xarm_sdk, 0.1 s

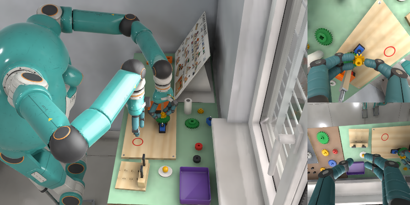R 397 -270 262, 0 0 -100, 13 99 0, 25, tips 0 -21 145, 12 21 146, -12 21 146. L 501 -38 102, 0 1 -100, -86 -52 -1, 21, tips 0 20 130, 12 -17 131, -12 -18 131. Base. Camera 414 -1147 1114, 3 76 -65, 100 -7 -3
right.set_servo_cartesian([397.0, -269.5, 262.4, -179.9, 0.2, 172.3])
right.set_gripper_position(168)
right.move_thumb(0.0, -21.4, 145.4)
right.move_index(11.5, 20.8, 146.2)
right.move_middle(-11.5, 20.7, 146.4)
left.set_servo_cartesian([501.0, -37.9, 101.9, -179.7, 0.6, -58.9])
left.set_gripper_position(139)
left.move_thumb(0.0, 20.4, 129.5)
left.move_index(11.5, -17.0, 130.8)
left.move_middle(-11.5, -17.7, 130.6)
base.move(0.0, 0.0, 0.0)

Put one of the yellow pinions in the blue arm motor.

right.set_servo_cartesian([396.9, -269.6, 262.3, -179.9, 0.2, 172.3])
right.set_gripper_position(170)
right.move_thumb(0.0, -21.2, 145.3)
right.move_index(11.5, 20.6, 146.2)
right.move_middle(-11.5, 20.6, 146.0)
left.set_servo_cartesian([499.6, -37.7, 74.2, -179.6, 0.3, -58.9])
left.set_gripper_position(40)
left.move_thumb(0.0, 17.4, 128.5)
left.move_index(11.5, -14.5, 129.8)
left.move_middle(-11.5, -15.0, 129.6)
base.move(0.2, 0.1, 0.0)
